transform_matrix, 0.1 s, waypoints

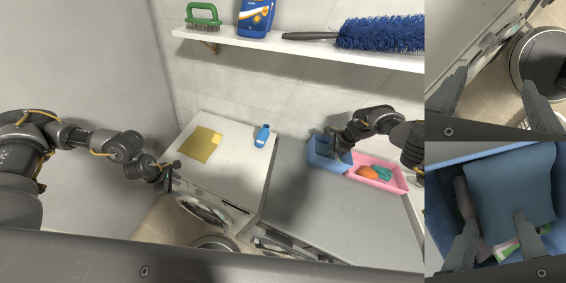R 634 -579 390, 18 -7 -98, 92 -34 19, 42. L 357 174 425, 14 -36 -92, -98 -20 -7, 64. Base. Head 5 50. Camera 128 7 1006, 64 6 -77, 9 -100 0
right matrix: 0.350 0.919 0.181 0.634 0.937 -0.344 -0.067 -0.579 0.000 0.193 -0.981 0.390; gripper: 0.042
left matrix: 0.159 -0.978 0.138 0.357 -0.913 -0.199 -0.355 0.174 0.375 -0.069 -0.925 0.425; gripper: 0.064
base: 0.000 0.000 0.000
head: 0.089 0.871

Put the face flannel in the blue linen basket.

right matrix: 0.351 0.917 0.189 0.635 0.937 -0.344 -0.067 -0.580 0.004 0.200 -0.980 0.382
left matrix: 0.159 -0.978 0.138 0.357 -0.914 -0.199 -0.355 0.175 0.374 -0.070 -0.925 0.425
head: 0.083 0.873
